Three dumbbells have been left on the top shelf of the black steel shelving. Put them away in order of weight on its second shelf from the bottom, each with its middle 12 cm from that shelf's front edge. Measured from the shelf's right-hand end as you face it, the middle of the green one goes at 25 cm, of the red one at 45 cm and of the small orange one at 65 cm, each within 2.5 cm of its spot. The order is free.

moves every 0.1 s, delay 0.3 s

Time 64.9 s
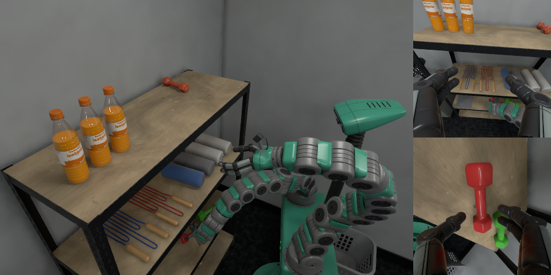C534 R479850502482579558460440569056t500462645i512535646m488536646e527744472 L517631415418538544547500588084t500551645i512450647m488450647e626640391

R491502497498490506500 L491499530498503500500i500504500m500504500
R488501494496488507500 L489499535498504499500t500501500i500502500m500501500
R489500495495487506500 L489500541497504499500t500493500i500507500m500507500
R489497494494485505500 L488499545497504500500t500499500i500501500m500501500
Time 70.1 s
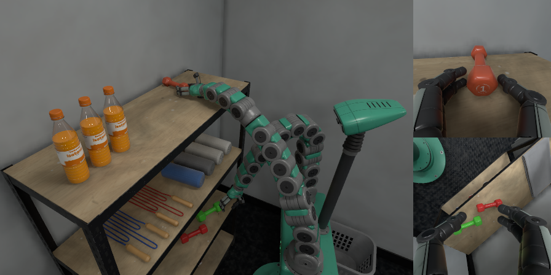C534 R527788500467594491416466458056t500463645i512536646m488536646e584670514 L468634565431521570571500570053t500536646i512466647m488465647e557650479

Lt500501500i500505500m500505500
Lt500501500i500501500m500505500
Lt500493498i500504499m500504499
Lt500480495i500512497m500511497
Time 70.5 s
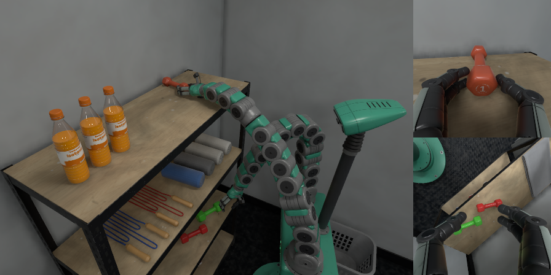C534 R527788500467594491416466458056t500463645i512536646m488536646e584670514 L468634565431521570571500570045t500533646i512470647m488470647e557650479

Lt500470490i500520494m500519494
Lt500469488i500523492m500523492
Lt500469488i500524492m500524492
hold
hold
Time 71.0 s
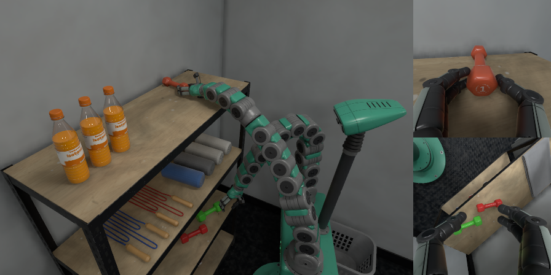C534 R527788500467594491416466458056t500463645i512536646m488536646e584670514 L468634565431521569571500570042t500531645i512472646m488472647e557650479

L504498496499500499500
L508497493499500498500
L513496489499500498500
L517495486498500498500
L520495483
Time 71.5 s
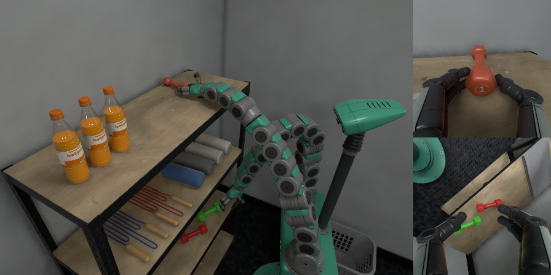C534 R527788500467594491416466458056t500463645i512536646m488536646e584670514 L469634564431522569571500571040t500530645i512472646m488472647e558649478

L521496482499500499500
L525495480499500499500
L525497479
L524498480
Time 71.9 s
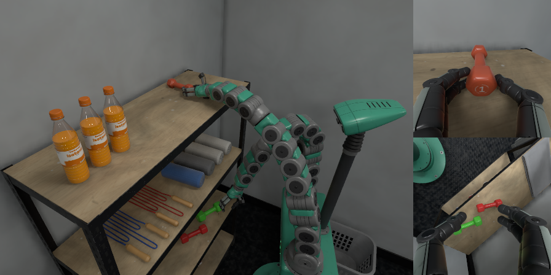C534 R527788500467594490416466458056t500463645i512536646m488536646e584670514 L475633559432524569571500570040t500530645i512472646m488472647e566645474

L522500481
L521499482500500500500
L519501484
L517500486500500500500
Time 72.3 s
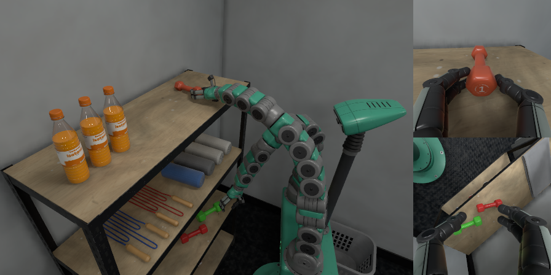C534 R527788500467594490416466458056t500463645i512536646m488536646e584670514 L486633550432525569571500570040t500530645i512472646m488472647e580639466

L516500487500500501500
L513501489501499501500
L511501491
L509502493500500501500
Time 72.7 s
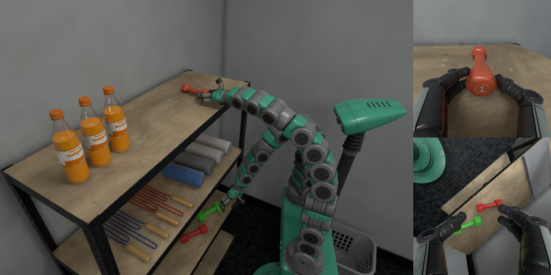C534 R527788500467594490416466458056t500463645i512536646m488536646e584670514 L494633542432524569571500570040t500530645i512472646m488472647e590637458

L507502494501500502500t500477493i500518495m500519495
Lt500492499i500506499m500507499
L501500499t500501500i500499500m500499500
Lt500501500i500499500m500499500
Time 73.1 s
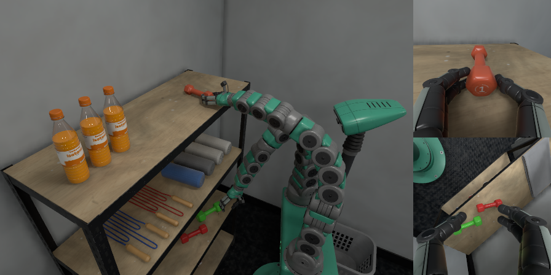C534 R527788500467594490416466458056t500463645i512536646m488536646e584670514 L500634538431521569571500570040t500530645i512472646m488472647e596637454

Lt500501500i500498500m500498500
Lt500502500i500498500m500498500
L500501500t500505500i500494500m500493500
Lt500511500i500491500m500488499
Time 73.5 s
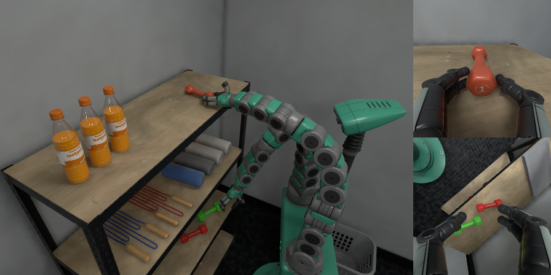C534 R527788500467594491416466458056t500463645i512536646m488536646e584670514 L500634537431520569571500571045t500532645i512470647m488470647e598637453

Lt500508500m500491499
Lt500504500
Lm500499500
hold
Li500499500
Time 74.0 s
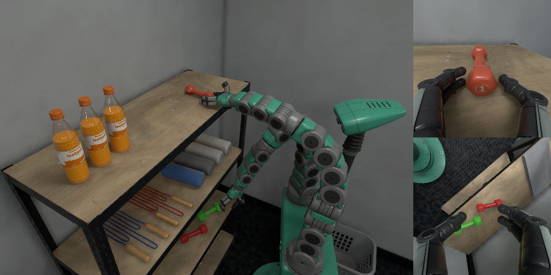C534 R527788500467594491416466458056t500463645i512536646m488536646e584670514 L500634537431520569571500571059t500539646i512464647m488462647e598637453

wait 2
L495499504498499498500
L490499509497498496500t500497500i500503500m500503500
L486499512496498496500t500495500i500505500m500508500
L484500513495498495500t500495500m500510500
L486498512496497495500t500495500i500505500m500505500
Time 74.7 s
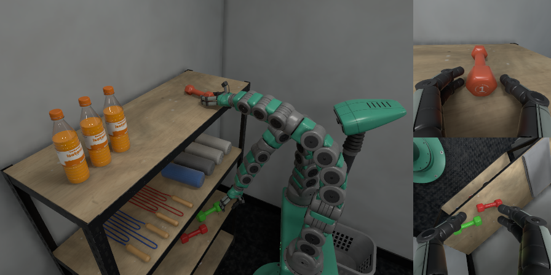C534 R527788500467594491416466458056t500463645i512536646m488536646e584670514 L500634538431521569571500571064t500541645i512460647m488459647e597637455

L486500511497498496500t500495500i500505500m500505500
L489499508497499497500t500495500i500505500
L492501507498499497500t500494499i500505499m500506499
L496499504t500498500i500502500m500501500
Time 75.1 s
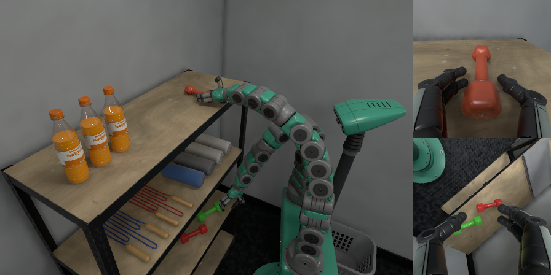C534 R527788500467594491416466458056t500463645i512536646m488536646e584670514 L493635543430533563567500574053t500536646i512465647m488467647e588638465

L498500501500500500500i500501500
hold
Lt500498500i500502500m500503500
Lt500495500i500505500m500505500
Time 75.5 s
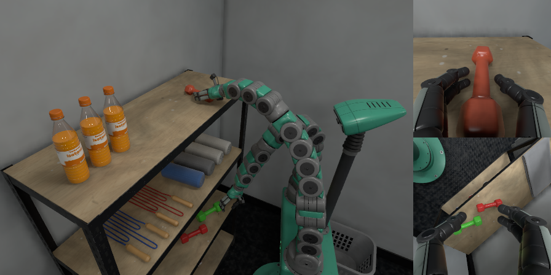C534 R527788500467594491416466458056t500463645i512536646m488536646e584670514 L489634546430537561566500575042t500530645i512470646m488471646e581639469

hold
Lt500495500i500505500m500505500
Lt500495500i500505500m500505500
Lt500495500i500505500m500505500
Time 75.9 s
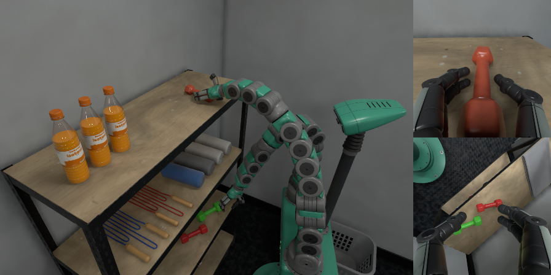C534 R527788500467594491416466458056t500463645i512536646m488536646e584670514 L489634546430537561566500575040t500529645i512471646m488472647e581639469

Lt500495500i500505500m500505500
Lt500495500i500504500m500505500
Lt500498500i500504500m500505500
Lt500501500i500504500m500505500
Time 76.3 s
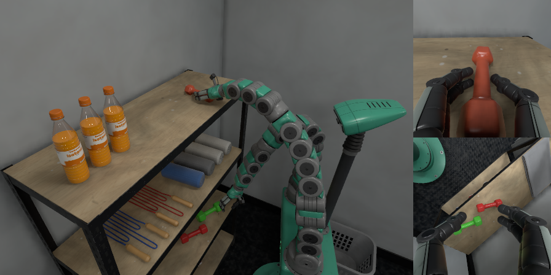C534 R527788500467594491416466458056t500463645i512536646m488536646e584670514 L489634546430537561566500575028t500523645i512477646m488478647e581639469

Li500505500m500505500
Lt500499500i500499500m500501500
Lt500487495i500507497m500507497
Lt500476490i500514494m500515494
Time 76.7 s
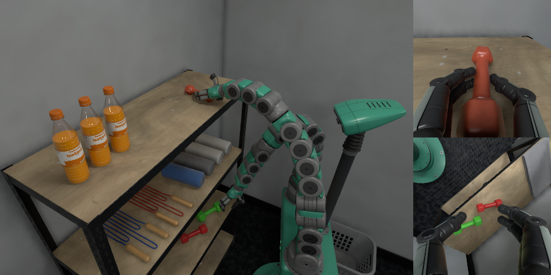C534 R527788500467594491416466458056t500463645i512536646m488536646e584670514 L489634546430537561566500575022t500521646i512481647m488483647e581639469

Lt500470485i500522491m500521490
Li500521491m500521490
Lm500521490
Li500521491
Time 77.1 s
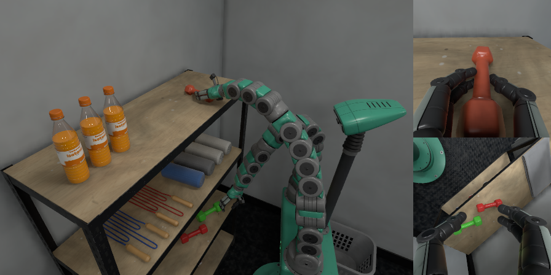C534 R527788500467594491416466458056t500463645i512536646m488536646e584670514 L489634547430537561566500575018t500519645i512483646m488485646e581639469

hold
L501499499
L503493497
L506487494
L515485488
L523486481
L528489477
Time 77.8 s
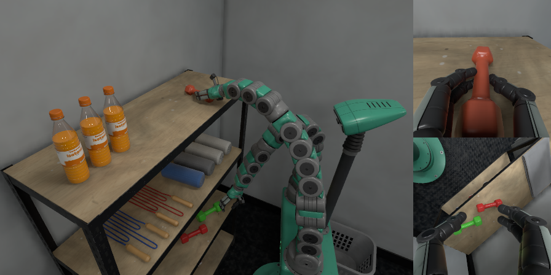C534 R527788500467594491416466458056t500463645i512536646m488536646e584670514 L490634546430538561566500575017t500518645i512483646m488485646e581639468

L526494477
L524494480
L522496482
L518496485
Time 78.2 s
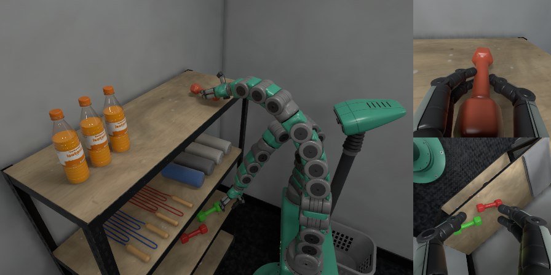C534 R527788500467594490416466458056t500463645i512536646m488536646e584670514 L498630538430537561566500575017t500518645i512483646m488485646e591635462

L514496488
L507498493
hold
hold
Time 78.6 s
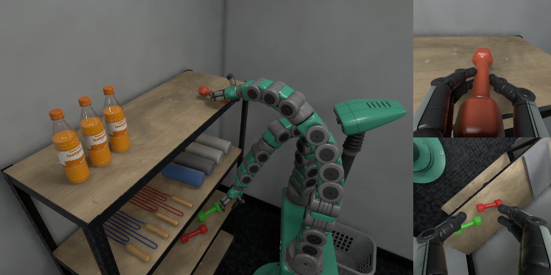C534 R527788500467594490416466458056t500463645i512536646m488536646e584670514 L508628530430537561566500575017t500518645i512483646m488485646e602633456

hold
L507495489499501499500
L515491478498502497500
L521487469498503496500
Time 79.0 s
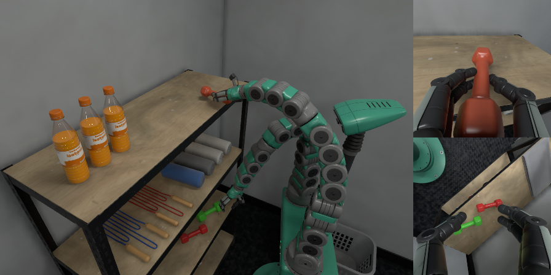C534 R527788500467594491416466458056t500463645i512536646m488536646e584670514 L510628529430537561566500575017t500518645i512483646m488485646e604633454

L524487463497504495500
L527487458495504494500
L529491453494503494500
L529497452494502494500
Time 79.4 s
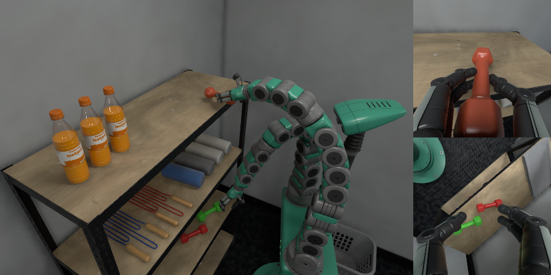C534 R527788500467594490416466458056t500463645i512536646m488536646e584670514 L514626523433541562567499574017t500518645i512483646m488485646e606631448

L527504452493501494500
L524512454491499494500
L523519455491498493500
L520528459490496493500
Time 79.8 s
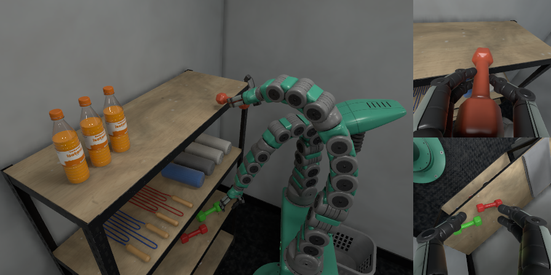C534 R527788500467594490416466458056t500463645i512536646m488536646e584670514 L526623504440550562571499570017t500518644i512483646m488485646e611628434

L516535465489494493500
L509541470488492492500
L504545474489491493500e515507505
L499547478491490493500
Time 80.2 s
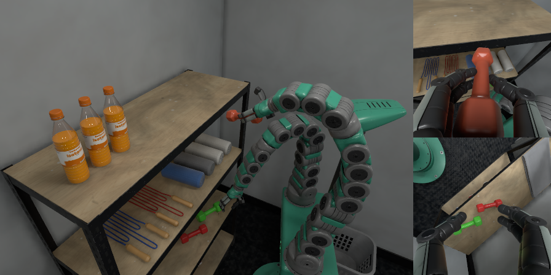C534 R527788500467594490416466458056t500463645i512536646m488536646e584670514 L536631483444562554570500572017t500518644i512483646m488485646e621628426

L496549482492490493500
L492548484493490494500
L489548485495489495500
L488549486496489494500
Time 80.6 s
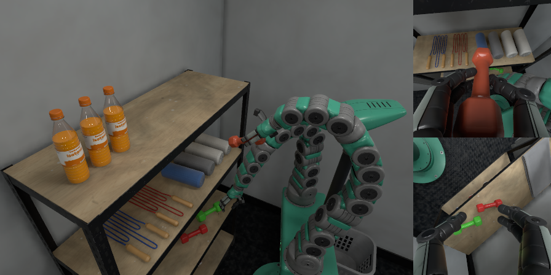C534 R527788500467594490416466458056t500463645i512536646m488536646e584670514 L539654470446576535560506580017t500518645i512483646m488485646e629632427

L486547487497489495500
L484549489498489495500t500474487i500522490m500522489
L484548490500489495500
L483548490501489496500
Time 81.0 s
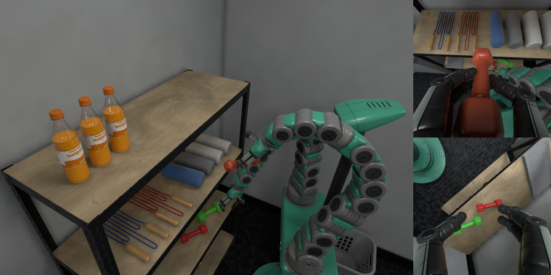C534 R527788500467594491416466458056t500463645i512536646m488536646e584670514 L534677463448583520547508588017t500518645i512483646m488485646e629636434

L482548490502489496500
L482548492503489496500
L482549494503488497500
L481549495503488497500e471512510
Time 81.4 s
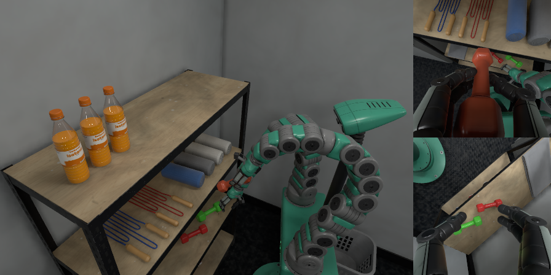C534 R527788500467594491416466458056t500463645i512536646m488536646e584670514 L527700458452587511532506595017t500518645i512483646m488485646e623641440

L481548495504488497500e468512507
L481548497504488498500e467513508
L480548497504488498500
L480548499504488499500
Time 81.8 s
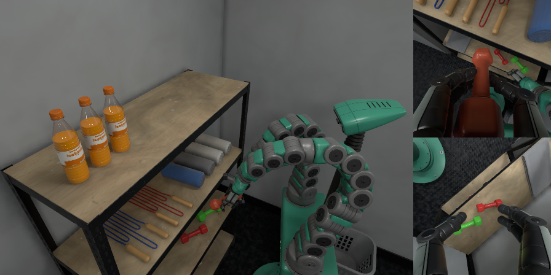C534 R527788500467594491416466458056t500463645i512536646m488536646e584670514 L518723454455589507515500599017t500518645i512483646m488485646e611646445

L481548499504488499500
L480548500503489499500
L479548500502490500500
L480549501501491500500
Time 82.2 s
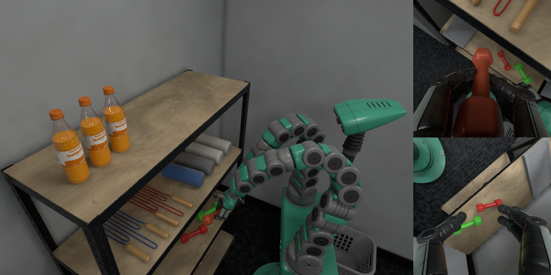C534 R527788500467594491416466458056t500463645i512536646m488536646e584670514 L510743453458590505499494600017t500518645i512483646m488485646e594653449

L481549501500493500500
L481549501499495501500
L480548502498496502500
L480548502496498503500
